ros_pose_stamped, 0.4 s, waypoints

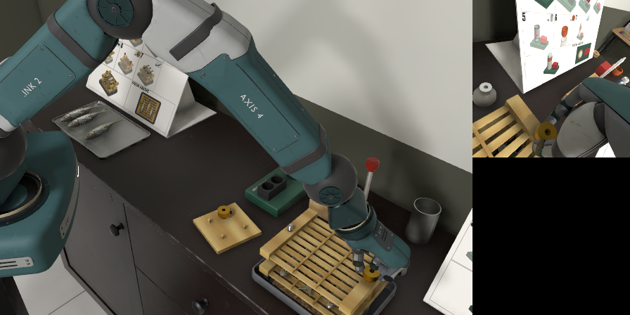R 654 -137 964, 0 23 -97, 83 -54 -13, 12, tips 15 28 124, 15 66 125, 6 45 63. Base. Camera 343 -625 1597, 12 79 -60, 99 -15 1
pose: {position: {x: 0.6543, y: -0.1369, z: 0.9640}, orientation: {x: -0.874, y: -0.471, z: -0.054, w: 0.103}}
gripper: {position: 0.0124}
thumb: {thumb_x: 0.0152, thumb_y: 0.0278, thumb_z: 0.1241}
index: {index_x: 0.0151, index_y: 0.0656, index_z: 0.1253}
middle: {middle_x: 0.0064, middle_y: 0.0449, middle_z: 0.0630}
base: {forward: 0.0000, left: 0.0000, turn_left: 0.000}

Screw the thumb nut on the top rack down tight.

pose: {position: {x: 0.6524, y: -0.1382, z: 0.9635}, orientation: {x: -0.922, y: -0.316, z: -0.185, w: 0.131}}
gripper: {position: 0.0000}
thumb: {thumb_x: 0.0171, thumb_y: 0.0409, thumb_z: 0.1201}
index: {index_x: 0.0171, index_y: 0.0488, index_z: 0.1205}
middle: {middle_x: 0.0064, middle_y: 0.0447, middle_z: 0.0633}
base: {forward: -0.0001, left: 0.0000, turn_left: 0.000}
